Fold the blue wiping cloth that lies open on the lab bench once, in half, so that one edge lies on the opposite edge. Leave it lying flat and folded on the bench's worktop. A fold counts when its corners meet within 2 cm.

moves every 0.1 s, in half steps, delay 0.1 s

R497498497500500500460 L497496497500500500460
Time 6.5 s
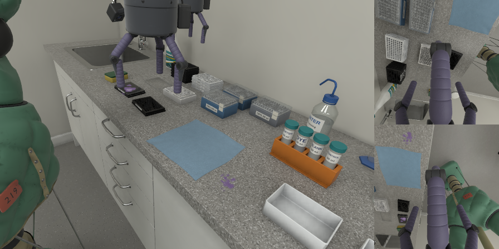C532 R491544349500600500489500401102e418460305 L508545455500600500489500401102e424464436

R500504508500498500460 L507500485500504500460
R504516521500494500460 L522508466500510500460
R510534539500490500500 L540520439500518500460
R515550552500488500500 L557532418500526500460
R518562559500486498460 L566542404500532500461
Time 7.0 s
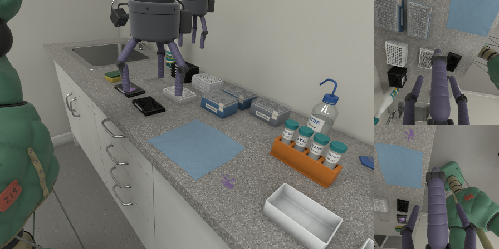C532 R492549355500600500493500400081e421463309 L513548447499600500480500402062e429467434

R516572559500484498460 L569548398500534498500
R515578554502484498468 L567556400500534498500
R512584550502482500500 L566562402500534498500
R509586543502484500500 L564572405500534498500
R508590537500484498500 L561580409500534498500
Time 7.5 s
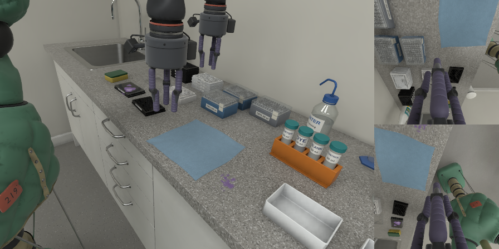C532 R496565366499600500505500400030e430471318 L528560427500600500458500409031e443475426

R506592528500484498500 L555590418500536500500
R504594521500482498500 L547600426500536500500
R502598517500482498500 L540610439498534498500
R501598513502484498500 L531618452498534498500
R500590508502486498500 L522614466500532498500
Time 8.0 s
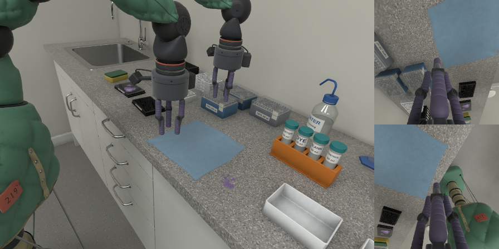C532 R497585371500600500516500401030e437480324 L538582413499600500437500423031e456489419

R499578504500486500500 L511602480500528498500
R498554500 L505572489500520498500
L499540496
hold
hold
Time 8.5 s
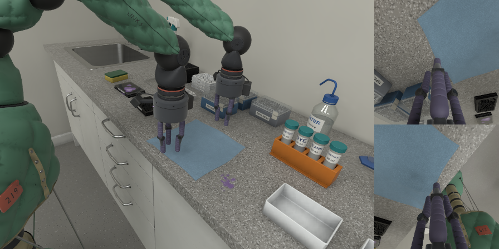C532 R498596372500600500522500403030e440486326 L539596411500600500427500432031e460496418

hold
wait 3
L497494497
R497494497 L495492497
hold
hold
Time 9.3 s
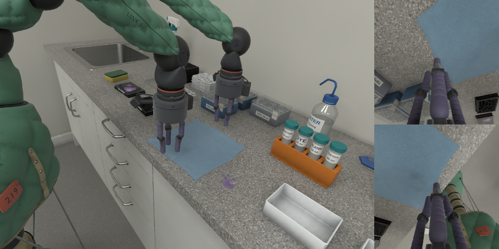C532 R498596371500600500522500403030e440486326 L539596411500600500427500432031e460496418

hold
hold
R496504499 L498504500
R498522500502500498500 L498522500
R498538502 L498536500
R498542502 L498542500
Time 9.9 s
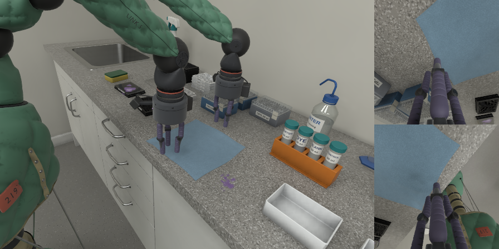C532 R497599372500600500522500403030e441488326 L539599411500600500427500432031e461498418

R498538502 L498538500
R498528500 L498528500
R498520498 L498518500
R498512498 L498512500
R497508497 L498508498
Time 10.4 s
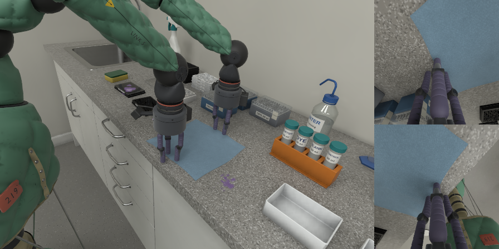C532 R497606372500600501522501403030e443491327 L539606411500600500427500432031e462502418

R496506499 L498506498
R496506499 L498506498
hold
hold
L496504499
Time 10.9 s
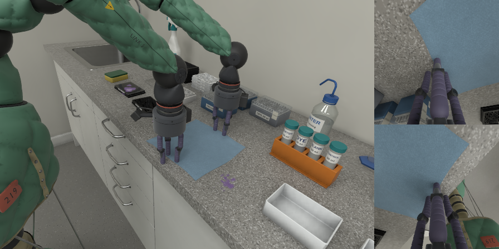C532 R498606372501600501522501403030e443492327 L539606411500600500427500432031e463502418

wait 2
R496506499500498500490 L497504497500500500469
R498506500500498500490
R498504500500498502490 L495504497
R500504500500500502490 L493504494
R498504500498500502490
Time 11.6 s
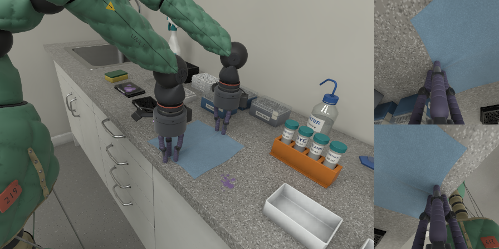C532 R498606372501600501523501403018e443492327 L539606411500600500427499432005e463502418

R496504499498500502491 L495500497
R496504499498500502494 L495500497
R496504499 L493500494
R498502500500500500500
hold
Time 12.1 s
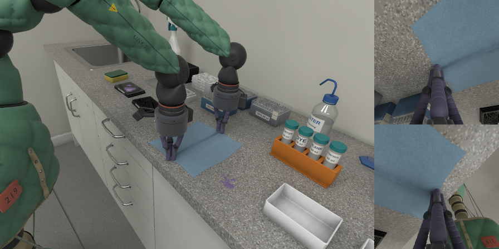C532 R498606373501600500523500403003e443493328 L538606410500600500427500432004e462501418

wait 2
R498486498 L497486495
R501468496 L497466493
R506440489 L505440489
R513416480500500500500 L512416482
R521408470 L521408472
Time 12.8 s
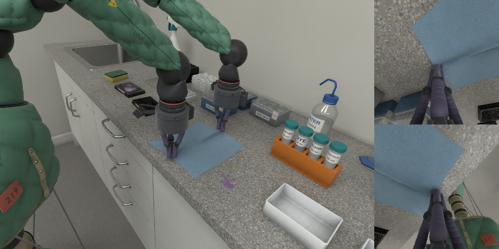C532 R500601372501600500523500403003e442489326 L539601409500600500427500432004e461498417

R530410464500500502500 L528410463
R538416455 L537416453
R543422452 L542422450
R541434454 L539432451
R534448458 L532446458
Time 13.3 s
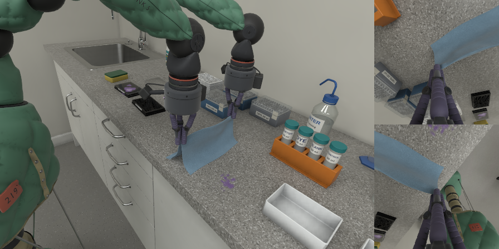C532 R507584364500600500523500403003e441483320 L546584401500600500427500432004e463497410

R521466472 L521466472
hold
hold
hold
R498496498 L497496497
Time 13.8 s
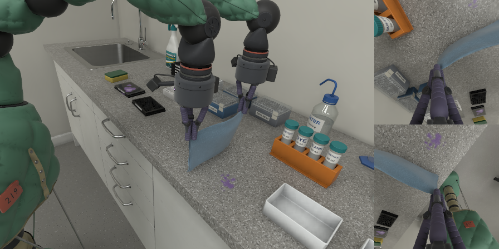C532 R510579360500600500523500403003e441483319 L550579397500600500427500432004e464498407

hold
hold
hold
hold
R486508509497500497500 L487508512497500497500
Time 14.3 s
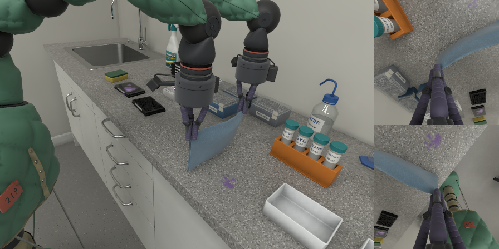C532 R511579360500600500523500403003e441483319 L550579397500600500427500432004e464498407

R474520523493500494500 L474520523493500492500
R458536540488500489500 L458536540490500490500
R448546552485500486500 L448544552487500485500
R441552557483500484500 L440550559483500484500
R438554560483500482500 L437552562483500484500
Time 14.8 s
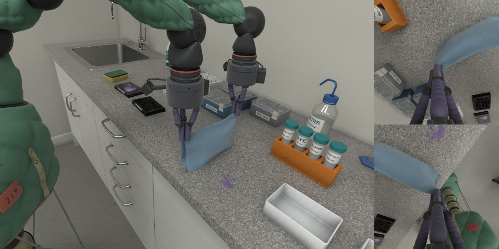C532 R504585367505600493523492403003e438483326 L544586404506600494427500432004e458491417

R438554560483500482500 L437552562483500484500
R437552562483500482500 L437552562483500484500
R437552562483500482500 L435550562483500482500
R435550562483500484500 L435548564483498482500
R441542557485500484500 L440540559485498484500
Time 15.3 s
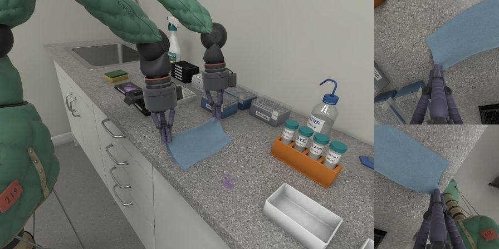C532 R492597380517597481521477405003e433487340 L532597417517597482427500432004e448487431

R448534550487500487500 L448534552487500487500
R457526540490500488500 L458524542490500490500
R467518530494500490500 L466516532493500492500
R478510518 L480508518
L488502508498500498500
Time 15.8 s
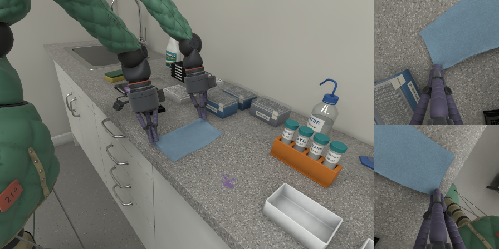C532 R483604389525593473518468407003e429491350 L523604426525593474427500432004e443487439

hold
hold
hold
hold
R498496498500500500519 L498496500500500500518
hold
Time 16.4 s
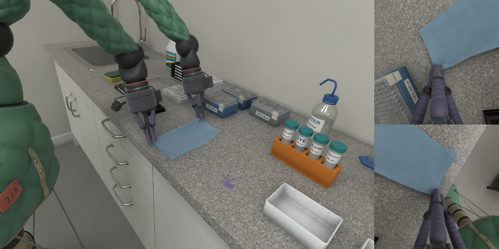C532 R483604390526593473518468407003e428491351 L522604427526593473427500432004e443487439

hold
hold
L497496497
hold
R496494499 L497494497
R491480502502500502500 L491480502502500502500
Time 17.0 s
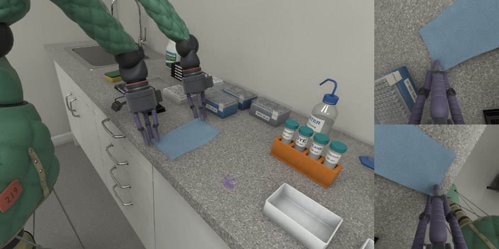C532 R483604390526593473518468407022e428491351 L522604427525593473427500432022e442487439

R486460507507500506500 L486460507505500505500
R474426509512500511500 L473424512512500511500
R461396508517500516500 L458394513517500516500
R451374500520498521500 L447374509520500519500
R447368490522498521500 L441370506522500521500
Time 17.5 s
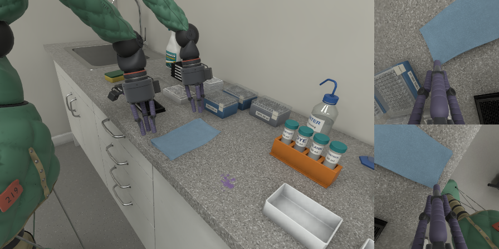C532 R479592392520596479520475405022e424480345 L518592429520596479427500432022e436477437

R452382483520500521500 L445382500520500521500
R459404481517500518500 L451404498517500518500
R472438486512500513500 L468436497512500513500
R484466490 L482466498
hold
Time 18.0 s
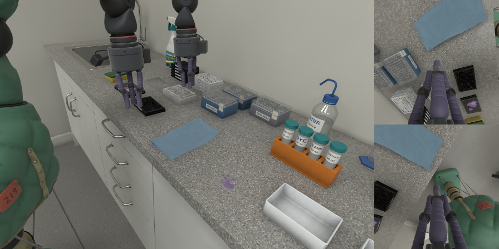C532 R471573389509599491523489403022e418469334 L509573429509599491427500432022e427467433

hold
hold
hold
hold
hold
L497496495
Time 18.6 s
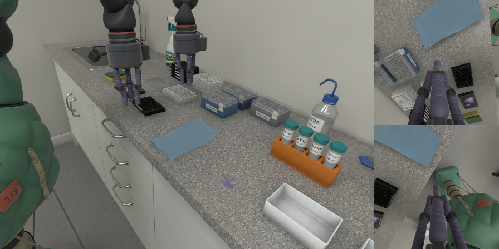C532 R470572389508599491523490403022e418468334 L508572430508599491427500432022e427467433

hold
hold
hold
hold
hold
hold
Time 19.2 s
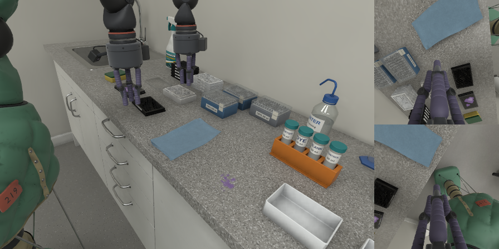C532 R470572389508599491523490403022e418468334 L508572429508599491427500432022e427467432

hold
hold
hold
hold
hold
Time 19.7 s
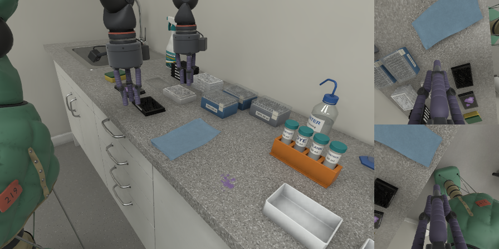C532 R470572389508599491523490403022e418468334 L508572429508599491427500432022e427467432

done
